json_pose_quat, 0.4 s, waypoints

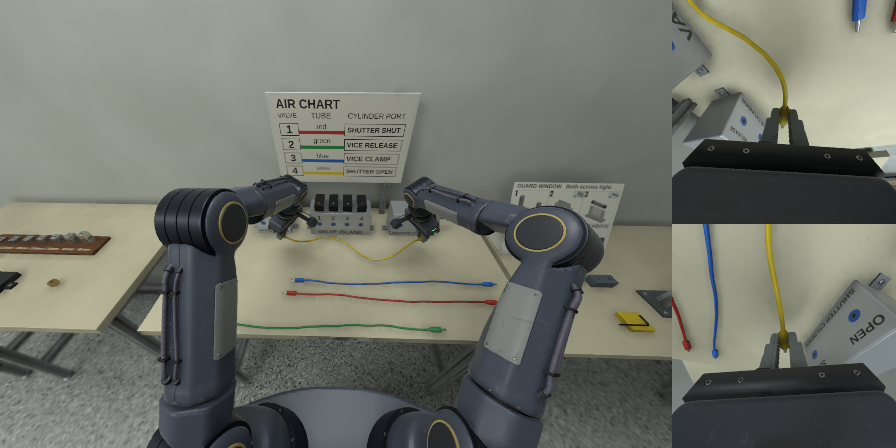R 606 -285 97, 15 -31 -94, 90 43 0, 13. L 599 207 104, 15 31 -94, -90 43 -1, 13. Base. Camera 57 2 665, 73 2 -68, 3 -100 0
{"right": {"position": [0.606, -0.285, 0.097], "rotation": [0.148, 0.524, 0.834, -0.092], "gripper": 0.013}, "left": {"position": [0.599, 0.207, 0.104], "rotation": [0.151, -0.527, 0.831, 0.093], "gripper": 0.013}, "base": [0.000, 0.000, 0.000]}

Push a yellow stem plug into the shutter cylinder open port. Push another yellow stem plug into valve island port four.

{"right": {"position": [0.604, -0.271, 0.105], "rotation": [0.160, 0.390, 0.904, -0.069], "gripper": 0.000}, "left": {"position": [0.596, 0.131, 0.112], "rotation": [0.161, -0.394, 0.902, 0.068], "gripper": 0.000}}
